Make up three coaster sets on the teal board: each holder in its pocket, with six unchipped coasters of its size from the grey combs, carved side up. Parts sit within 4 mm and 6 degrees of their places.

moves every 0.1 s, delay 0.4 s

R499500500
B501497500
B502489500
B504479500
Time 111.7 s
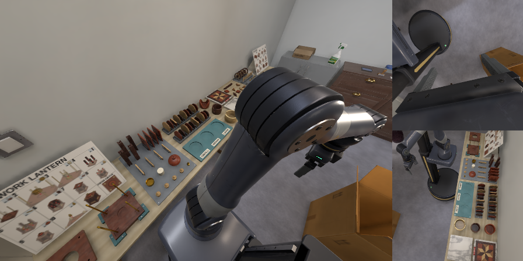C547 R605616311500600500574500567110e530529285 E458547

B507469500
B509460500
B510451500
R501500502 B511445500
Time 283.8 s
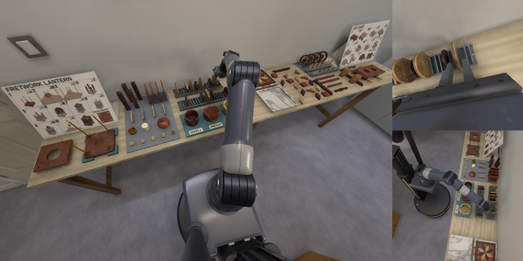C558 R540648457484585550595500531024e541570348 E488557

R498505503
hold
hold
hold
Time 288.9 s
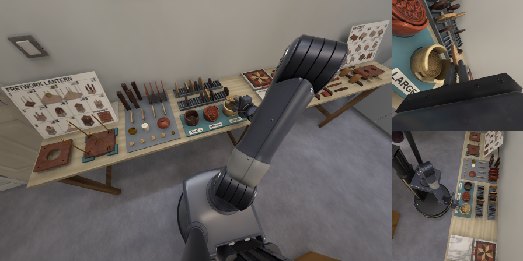C558 R560642393473535590489406534008e561542316 E488557

R500499500
hold
hold
R500500500
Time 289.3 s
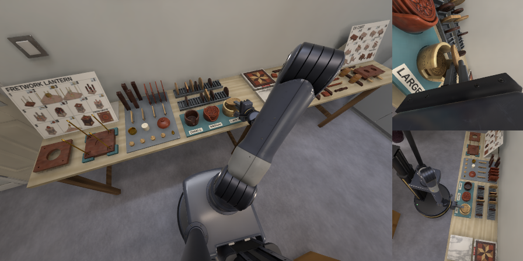C558 R560645392470534589489406532008e565544318 E488557

hold
hold
R500499500
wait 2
R499501500
R499503499
R499505499
R499505499
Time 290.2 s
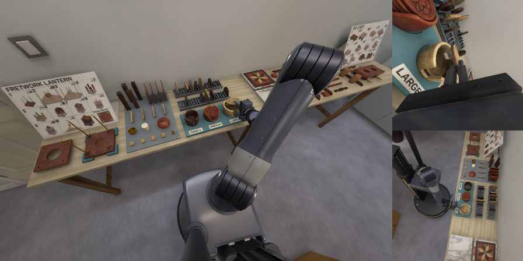C558 R561645392470534589489406532008e564544318 E488557

R499505500
R500505500
R500505499
R500504499
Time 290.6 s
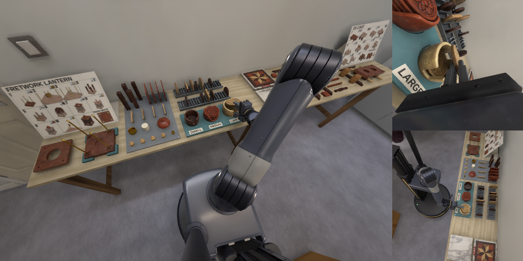C558 R560647392470534589489406532008e565546320 E488557

R499504499
R499504499
R499505499
R500505500
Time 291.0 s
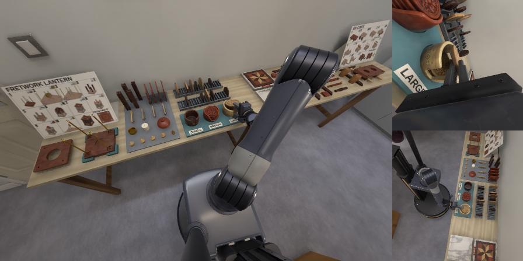C558 R560649392470534589489406532008e566548321 E488557

R500504500
R500504499
R500505499
R500505499
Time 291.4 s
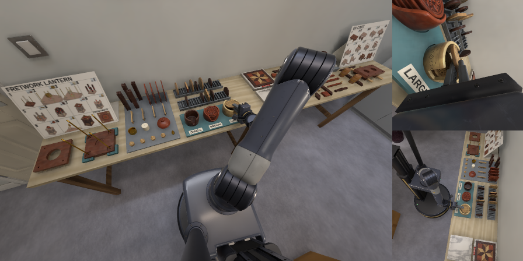C558 R560651392470534589489406532008e567549323 E488557

R500504500
R500504500
R500504499
R500503499
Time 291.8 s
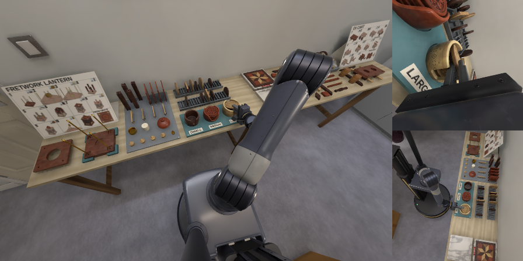C558 R560654392470534589489406532008e568551324 E488557

R500502499
R499502499
hold
R500500500
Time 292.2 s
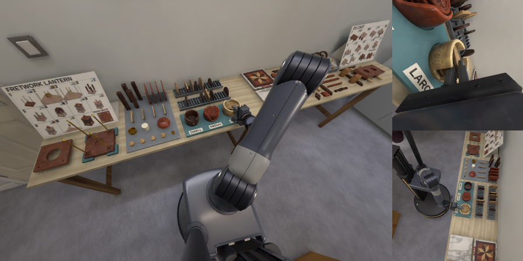C558 R560655392470534589489406532008e569553326 E488557

hold
hold
R500500499500500500514
R500500499500500500511
hold
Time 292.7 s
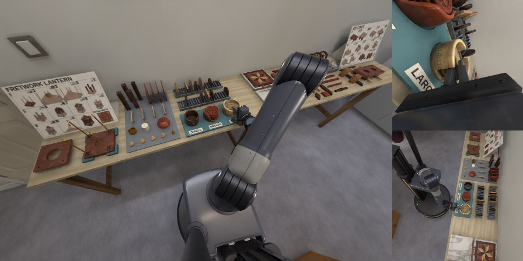C558 R560656392470534589489406532008e569553326 E488557

hold
hold
hold
R499500500494500498500
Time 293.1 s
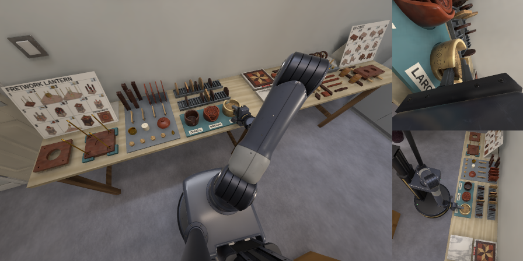C558 R560656392470534589489406532019e569553326 E488557

R499501500488500496500
R499501500485500495500
R500502499485500495500
R500502499486500495500
R501502498486500496500
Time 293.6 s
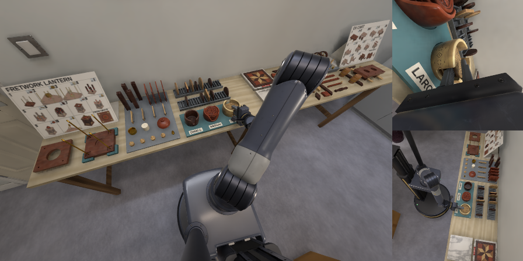C558 R560657392471540587487408538019e568552325 E488557

R503500495491500497500
R504499491
R504500487
R505500485
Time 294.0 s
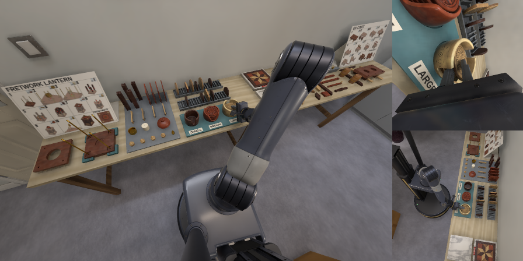C558 R560658392475562574481421559019e560543320 E488557

R505499483
R505499482
R504497485
R504496489
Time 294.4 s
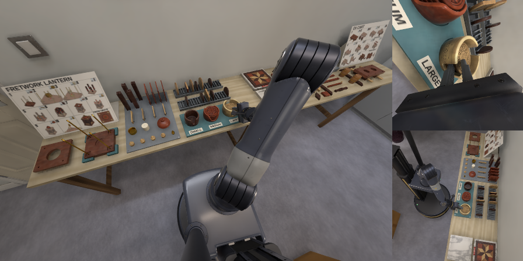C558 R562658387476564573480423561019e561542317 E488557

R502498494
hold
R500500499
hold
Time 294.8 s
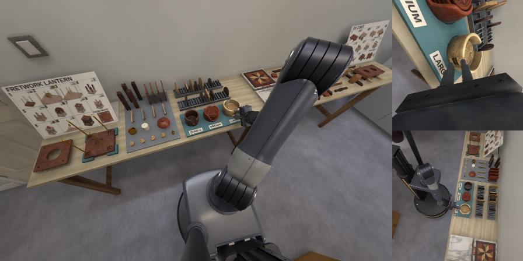C558 R564657381476564573480423561019e562541314 E488557

hold
hold
R500487500500502500505
R500476499499506500500
R499474500499510500500
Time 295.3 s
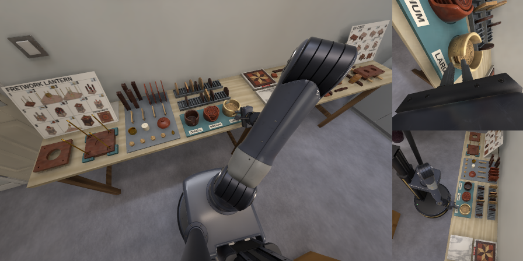C558 R564657380476564573480423561019e562540313 E488557

R498478503499514500500
R491482512499515502500
R482485522499515503500
R477489528498514504500
